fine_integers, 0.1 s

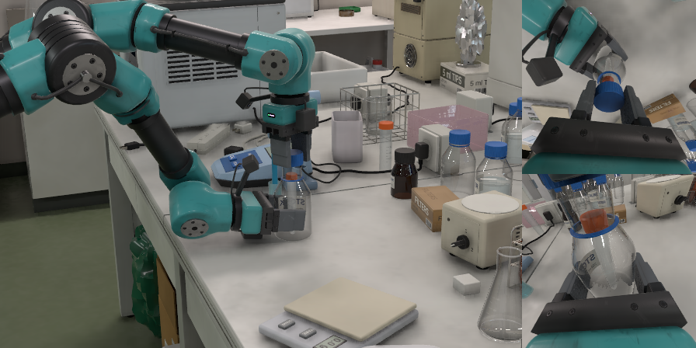R 812 25 845, 99 3 -13, 3 -100 0, 67. L 811 25 955, 0 0 -100, 83 56 0, 40. Camera 494 -1368 1389, 17 93 -31, 98 -19 -3
81167,2484,84490,-23456,-357,-20658,6737,81132,2503,95462,14782,27669,-44,4024

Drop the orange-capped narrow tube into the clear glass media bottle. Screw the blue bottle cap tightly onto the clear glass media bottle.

81164,2478,84529,-23441,-359,-20671,5758,81130,2506,94762,14771,27660,-46,3060
